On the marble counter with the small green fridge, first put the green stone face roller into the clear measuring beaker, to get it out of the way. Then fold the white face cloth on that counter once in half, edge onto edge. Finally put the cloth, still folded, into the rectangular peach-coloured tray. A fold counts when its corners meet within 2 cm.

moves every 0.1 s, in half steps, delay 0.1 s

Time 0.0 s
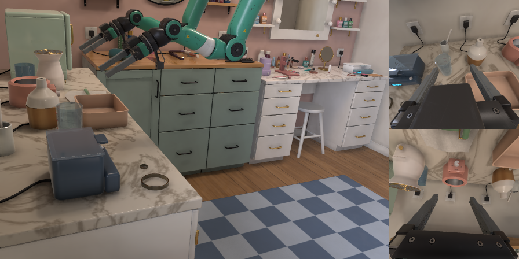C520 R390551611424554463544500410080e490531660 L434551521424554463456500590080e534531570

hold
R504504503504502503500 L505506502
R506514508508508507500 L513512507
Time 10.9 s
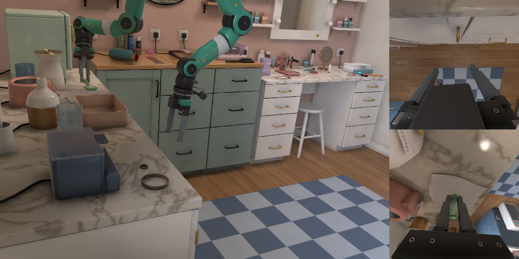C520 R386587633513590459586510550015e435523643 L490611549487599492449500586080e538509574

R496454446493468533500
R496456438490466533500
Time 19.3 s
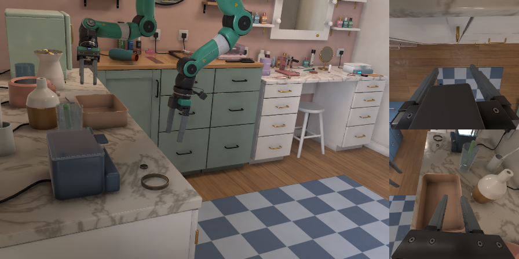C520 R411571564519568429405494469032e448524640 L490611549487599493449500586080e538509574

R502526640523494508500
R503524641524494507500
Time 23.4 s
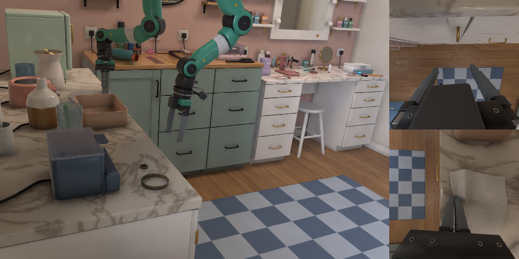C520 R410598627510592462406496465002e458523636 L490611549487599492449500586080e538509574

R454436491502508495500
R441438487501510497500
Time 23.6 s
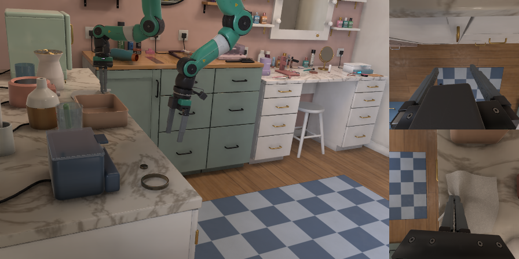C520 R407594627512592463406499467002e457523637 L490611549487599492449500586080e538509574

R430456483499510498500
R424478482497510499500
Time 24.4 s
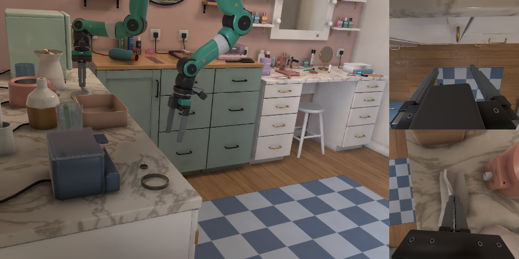C520 R386591622510592462403501477002e438524640 L490611549487599492449500586080e538509574

R483530498
R490524499
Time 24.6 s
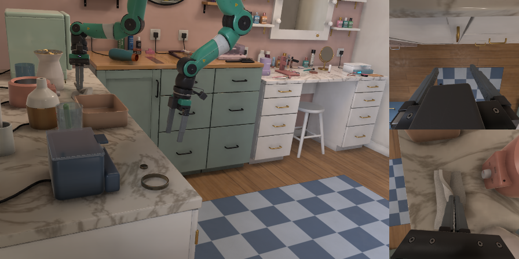C520 R384594621509592462402501478002e436523640 L490611549487599492449500586080e538509574

R495516498
hold
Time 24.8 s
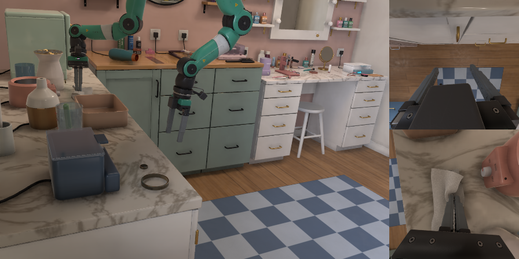C520 R383597621509592462402500478002e434523640 L490611549487599492449500586080e538509574

hold
hold
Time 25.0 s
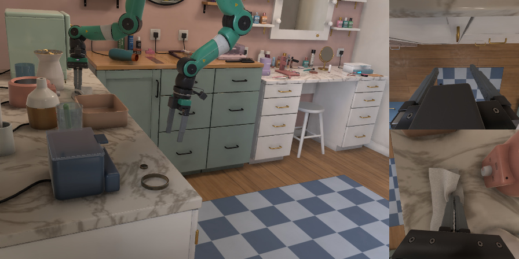C520 R382598621509592462402500478002e434523640 L490611549487599492449500586080e538509574

hold
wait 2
R500502500500500500528 L486490508505502504460
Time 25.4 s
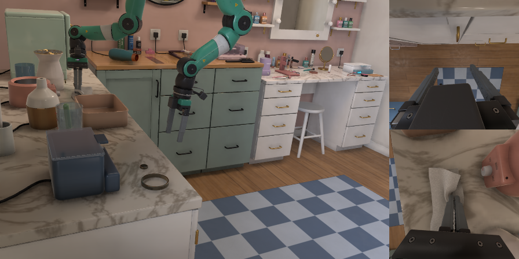C520 R382598621509592462402500479002e434523640 L490611549487599492449500586080e538509574

R500498500 L469478514507504510460
R500482500 L451462527513508516460e529494444
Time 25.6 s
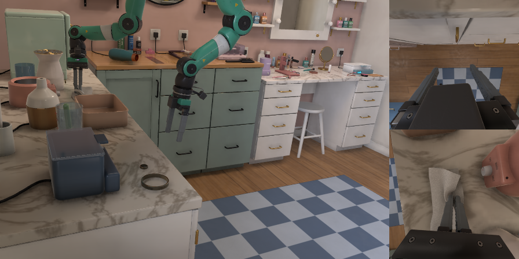C520 R382598621509592462402500478019e434523640 L488609550485599494450497587079e539509574

R500466500498502501500 L438452538517510518500e535494413
R500464500500510504500 L425440550521510523465e532496390
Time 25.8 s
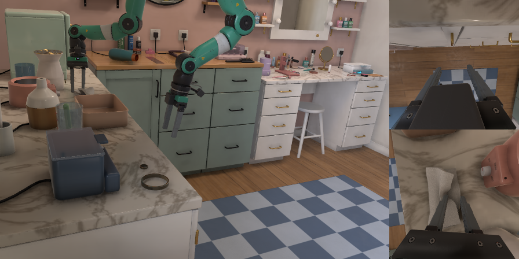C520 R382596621509592462402500479030e434523640 L484607552481598498452493587058e540509572

R496474502501520506500 L414432560523510526500e515500401
R500484504504530507500 L410428564523512526500
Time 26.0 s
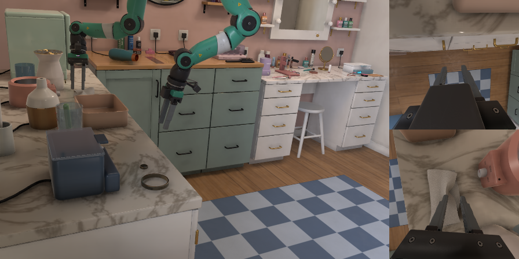C520 R382593621506592462402499482030e436523640 L477601556474597504455484588030e543508562

R504490507503538505500 L407426568521512527500
R509490513502542504500 L406428571520512528500
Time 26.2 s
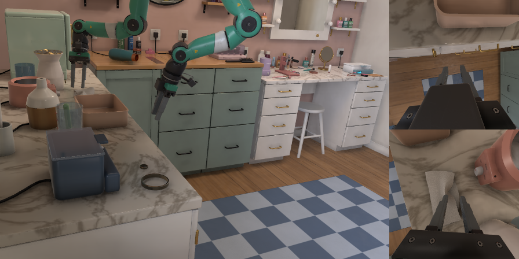C520 R382591621500593463400497491030e439524640 L469595561467594511460475588030e544508554

R514488517500544500500 L407430573519512526500
R516486521500544496500 L407432575519512526500
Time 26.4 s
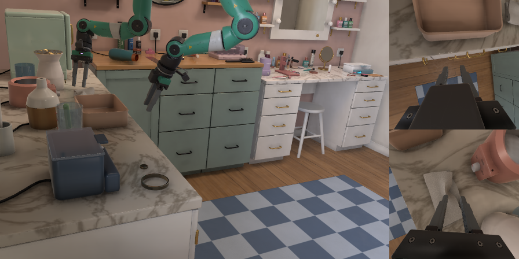C520 R383590622495593463400496504030e444524640 L461589567460590517466468588030e542510547

R519486522498544492500 L407436577516510525500
R517488523497544490500 L408442579513510525500
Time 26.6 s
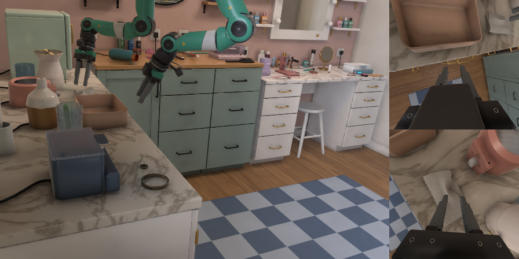C520 R384589624491593464402497518030e448524639 L453583573454586523471461587030e538512543

R516488525499544489500 L408446579511508524500
R514490526499544489500 L405454581510506522500
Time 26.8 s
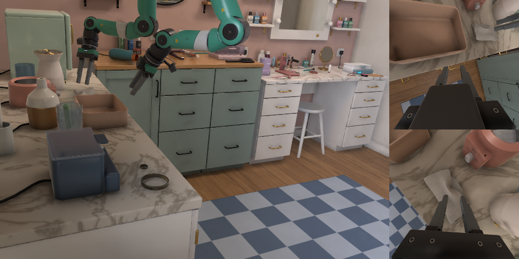C520 R386588626489593465405501531030e451524639 L445578580448581528477456587030e533514540

R512490526498544488500 L405462581509504520500
R510494527496544488500 L402474580505502518500
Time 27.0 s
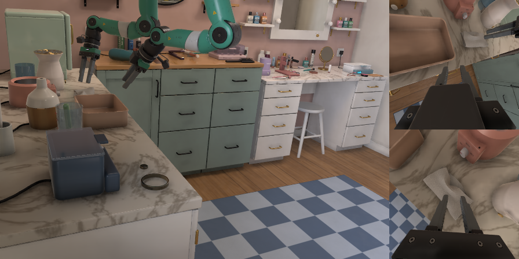C520 R387587629487593466410504544030e453524638 L436574587444577531481452586030e526517539

R505496527496544488500 L401486578501500515500
R504498528496542488500 L401504574499496510500
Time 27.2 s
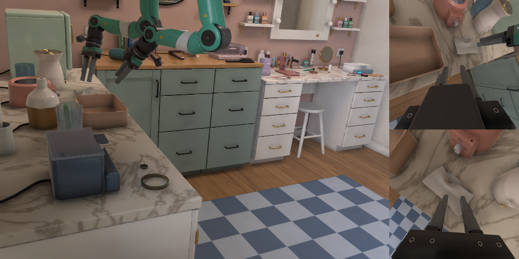C520 R388586631486593467417508556030e454524638 L427572594440573532484450585030e518520541

R501500527496542488500 L403522568494494506500
R501504527496542488500 L408542556490490499500
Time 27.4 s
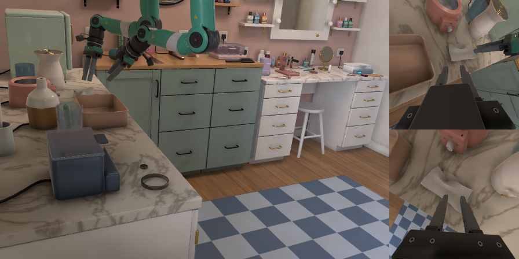C520 R388586633485593467426511566030e454524637 L418572600437572531485450585030e509523546

R501506527495544487500 L415558544486488494500
R500508525495542487500 L430566526485486490500
